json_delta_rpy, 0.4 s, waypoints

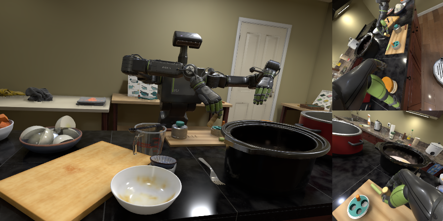R 553 20 128, -8 37 -92, 97 25 2, 9, tips 16 30 124, 15 63 126, 6 45 66, -10 42 59, -22 41 53. L 378 358 171, 0 0 -100, -64 77 0, 96, tips 15 12 123, 21 -106 124, 4 -106 125, -13 -107 122, -28 -104 102. Base. Camera 1348 -400 325, -95 23 -22, 21 97 8

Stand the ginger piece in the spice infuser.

{"right": {"position": {"x": -25.0, "y": 19.7, "z": 21.3}, "rotation": {"roll": 24.8, "pitch": 5.1, "yaw": 2.5}, "grip": 0.00, "thumb": {"thumb_x": 0.9, "thumb_y": 7.2, "thumb_z": -2.0}, "index": {"index_x": 0.9, "index_y": -7.9, "index_z": -2.7}, "middle": {"middle_x": 0.0, "middle_y": 0.0, "middle_z": -2.0}, "ring": {"ring_x": 0.0, "ring_y": 0.8, "ring_z": -1.8}, "little": {"little_x": 0.1, "little_y": 0.0, "little_z": -1.8}}, "left": {"position": {"x": -0.1, "y": 0.0, "z": 0.0}}, "base": {"forward": 0.0, "left": -0.1, "turn_left": 0.0}}
